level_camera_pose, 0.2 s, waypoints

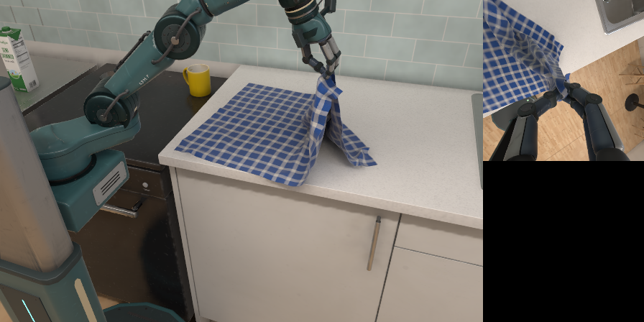R 160 367 818, 41 91 4, 70 -28 -66, 0, tips 0 -7 121, 10 -1 121, -10 1 123. Camera 699, -2 58 81, 100 4 0
R540592454541591504570472434000t500500500i500500500m500500500

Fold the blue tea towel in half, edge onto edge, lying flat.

R530589456530595503576478438000t500525484i500482489m500479486
